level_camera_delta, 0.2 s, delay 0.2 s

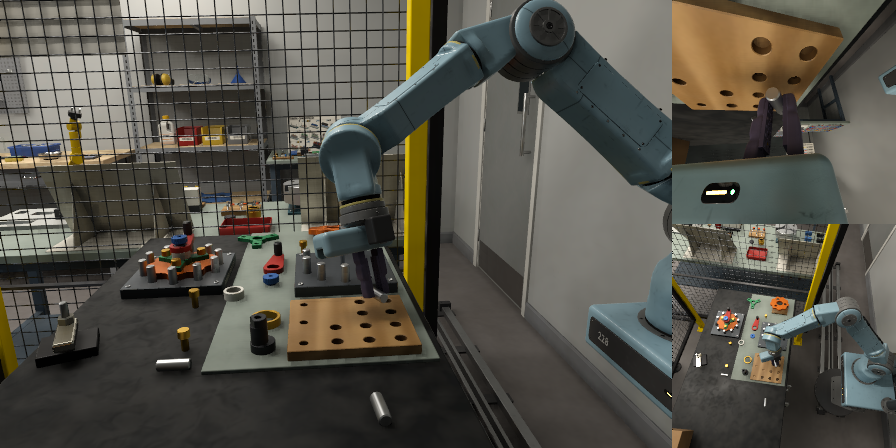R 52 267 629, 17 93 -31, 87 0 49, 13. Base. Camera 318, -1 27 96, 100 3 0

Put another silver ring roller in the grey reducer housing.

R502484509508498507487
